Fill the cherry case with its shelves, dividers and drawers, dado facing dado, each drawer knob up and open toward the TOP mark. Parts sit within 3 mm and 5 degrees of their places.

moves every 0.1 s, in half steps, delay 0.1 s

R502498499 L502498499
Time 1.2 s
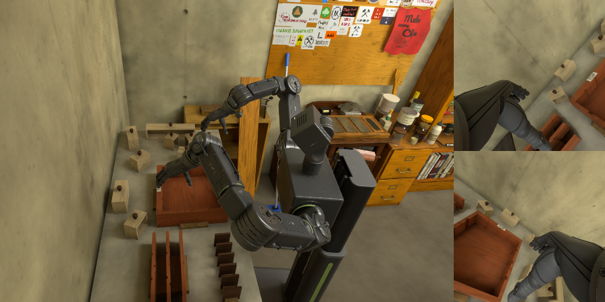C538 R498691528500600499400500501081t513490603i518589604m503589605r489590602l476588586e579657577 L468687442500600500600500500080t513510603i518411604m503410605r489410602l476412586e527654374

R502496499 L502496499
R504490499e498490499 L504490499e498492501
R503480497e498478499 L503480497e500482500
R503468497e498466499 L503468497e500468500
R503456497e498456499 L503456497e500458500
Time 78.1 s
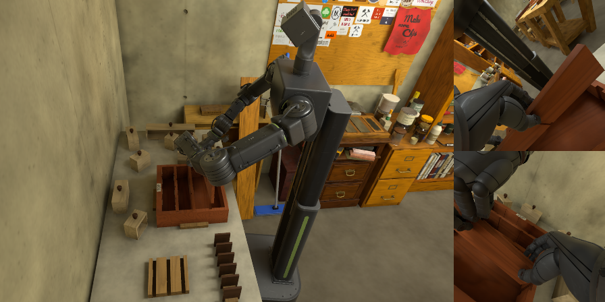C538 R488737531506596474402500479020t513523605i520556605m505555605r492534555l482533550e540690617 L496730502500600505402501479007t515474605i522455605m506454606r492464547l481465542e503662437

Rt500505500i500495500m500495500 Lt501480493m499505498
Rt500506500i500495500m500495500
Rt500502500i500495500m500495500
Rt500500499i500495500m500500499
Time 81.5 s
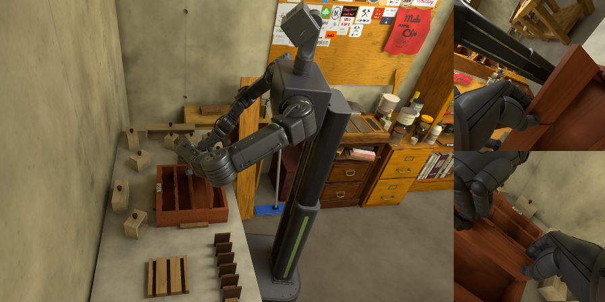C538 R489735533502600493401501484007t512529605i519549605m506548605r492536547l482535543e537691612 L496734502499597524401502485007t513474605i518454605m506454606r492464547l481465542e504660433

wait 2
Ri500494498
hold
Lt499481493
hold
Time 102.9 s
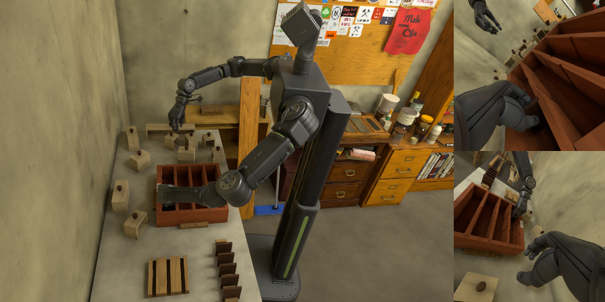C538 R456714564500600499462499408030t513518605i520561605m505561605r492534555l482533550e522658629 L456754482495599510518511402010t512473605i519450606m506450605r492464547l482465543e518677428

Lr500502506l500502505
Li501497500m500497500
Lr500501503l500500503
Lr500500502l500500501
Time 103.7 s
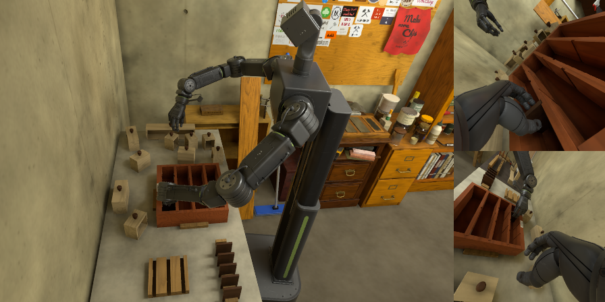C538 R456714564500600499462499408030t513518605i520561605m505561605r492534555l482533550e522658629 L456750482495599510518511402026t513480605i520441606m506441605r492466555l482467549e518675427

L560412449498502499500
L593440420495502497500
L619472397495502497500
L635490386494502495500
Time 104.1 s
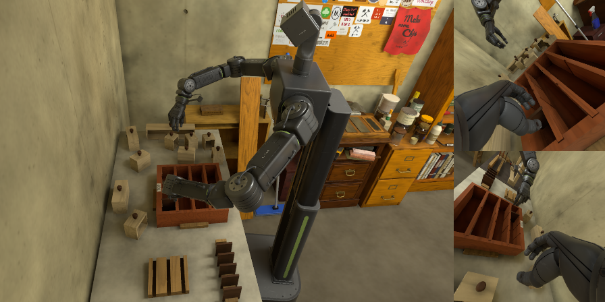C538 R455714564500600499462499408030t513518605i520561605m505561605r492534555l482533550e522658629 L466738473495600508518508402026t513480605i520441606m506441605r492466556l482467550e524665413

L639496385494502495500
L641498386494502495500
L642498388494502495500
L641500386494500493500
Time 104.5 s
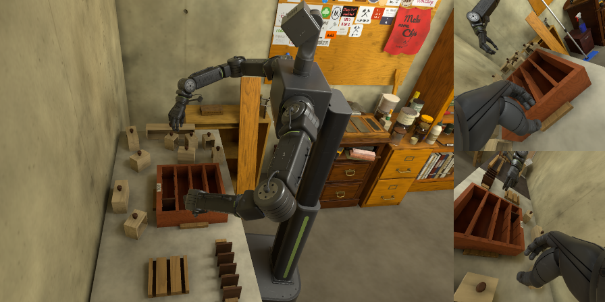C538 R456713564500600499462499408030t513518605i520561605m505561605r492534555l482533550e522658629 L488737453497600504517505402026t513480605i520441606m506441605r492466556l482467550e542656399

L634504391494500493500
L626514397493502496500
L600528417
L564544447
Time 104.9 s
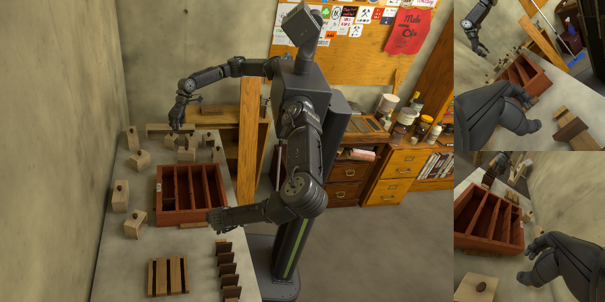C538 R456713564500600499462499408030t513518605i520561605m505561605r492534555l482533550e522658629 L510738435499600501517501401026t513480605i520441606m506441605r492466556l482467550e558643392

L530546476
L510532493
hold
hold
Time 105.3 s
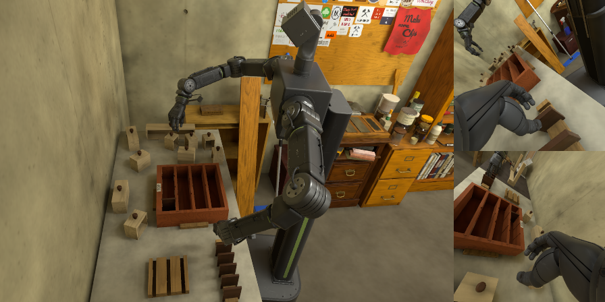C538 R455714564500600499462499408030t513518605i520561605m505561605r492534555l482533550e522658629 L515745430499600500517500401026t513480605i520441606m506441605r492466556l482467550e560643392

hold
hold
hold
hold
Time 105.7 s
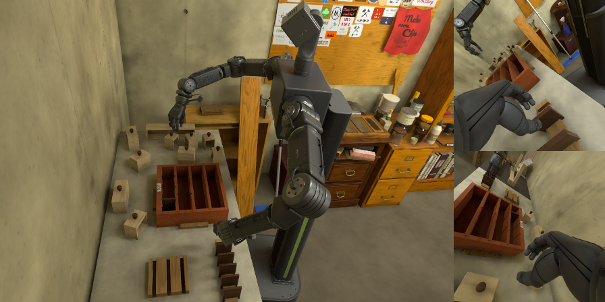C538 R456713564500600499462499408030t513518605i520561605m505561605r492534555l482533550e522658629 L516745430499600500517500401026t513480605i520441606m506441605r492466556l482467550e560643392

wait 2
L502514501499500498500
L503530503
L501542504
L501542502t500496500i500504500m500503500
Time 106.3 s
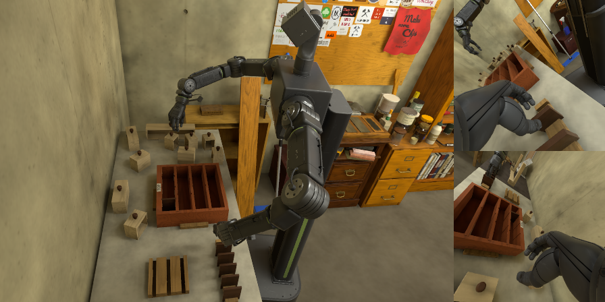C538 R456713564500600499462499408030t513518605i520561605m505561605r492534555l482533550e522658629 L516747431500600500517500401026t513480605i520441606m506441605r492466556l482467550e559645393

L500540500498500501500t500494500i500506500m500505500e481526508
L502534501t500494500i500506500m500505500
L502522501t500495500i500506500m500505500
Lt500495500i500506500m500505500
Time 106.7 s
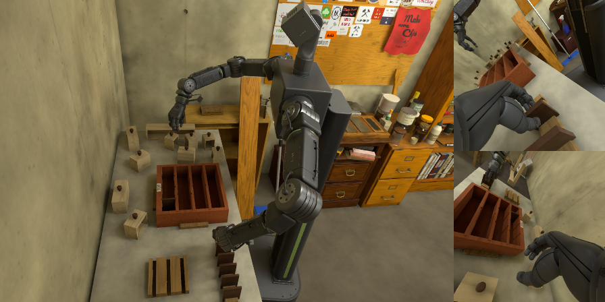C538 R456714564500600499462499408030t513518605i520561605m505561605r492534555l482533550e522658629 L515754431500600500517499401017t513475605i520446606m506445605r492466556l482467550e556650394

Lt500495500i500506500m500505500
Lt500495500i500506500m500505500
L502500499t500494500i500507500m500505500
Lt500499499i500501499m500506500
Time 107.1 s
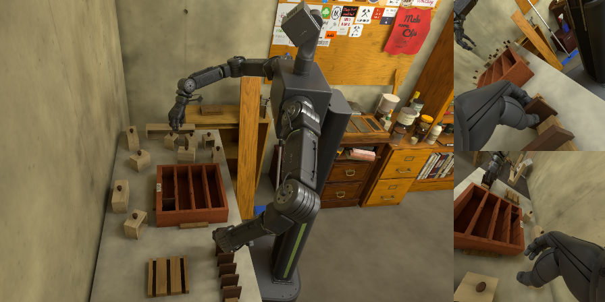C538 R456713564500600499462499408030t513518605i520561605m505561605r492534555l482533550e522658629 L515755431500600499517499401006t513471605i520452606m506451605r492466556l482467550e555651394

Lt500496499i499504499m500501500
L502500501t501487495i498507497m499503497r500500499l500500499
Lt502479492i497510496m499506495r500500497l500500498
L502496501t503475490i497512495m499510495l501500498
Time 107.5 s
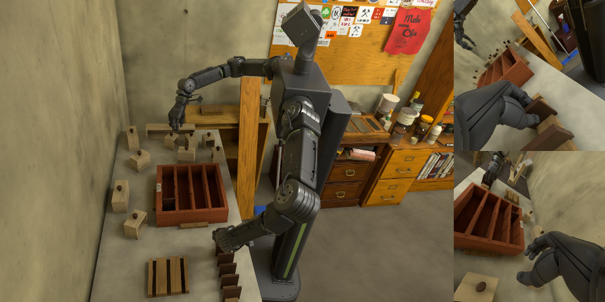C538 R456714564500600499462499408030t513518605i520561605m505561605r492534555l482533550e522658629 L515756431500600499517499401003t513470605i521454606m505453605r492466555l482467549e555651394

L502482501t503477491i497513495l501500498
L502462501r500500498l501500498
L501436502m499510495r500500498
L501418502r500500498l500500498
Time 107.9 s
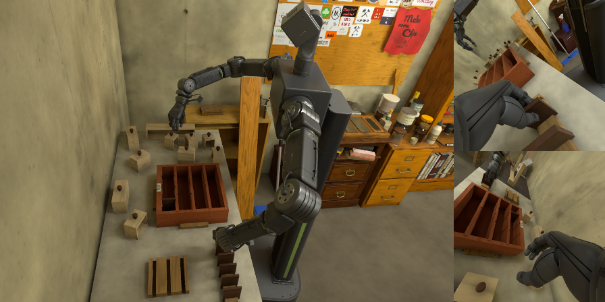C538 R456714564500600499462499408030t513518605i520561605m505561605r492534555l482533550e522658629 L516752431500600499517499401002t513469605i522454606m506454605r492467552l483467547e557647393

L501408502
L502410501t503477490r500500498l500500498
L502422501
L502440501
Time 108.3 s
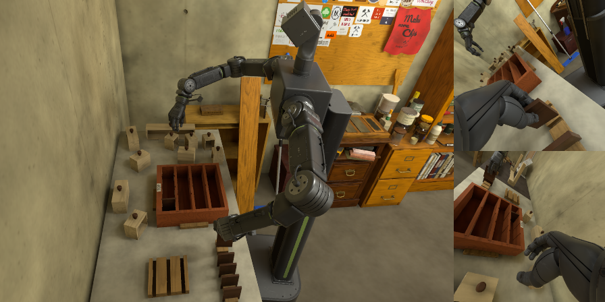C538 R456713564500600499462499408030t513518605i520561605m505561605r492534555l482533550e522658629 L515739431500600499517499401002t513469605i522455606m506454605r492467550l482467545e561639392

L501464502r500499498l500499499
hold
hold
hold
